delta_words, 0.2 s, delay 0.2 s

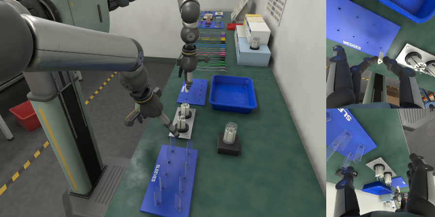R -28 464 561, 24 93 28, -75 0 66, 126, tips 0 -75 145, 23 74 147, 0 74 147, -23 74 147. L 100 474 855, 0 100 4, 9 4 -100, 8, tips 0 14 144, 23 -89 140, 0 -12 146, -23 -88 140. Base. Camera 568, -2 58 81, 100 3 0

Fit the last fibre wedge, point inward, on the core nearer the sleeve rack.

R right 0i500500500m500500500r500500500 L left 6 up 33 near 38 cw 15 close 8t500498499i500495496m500504499r500497498 B500500500
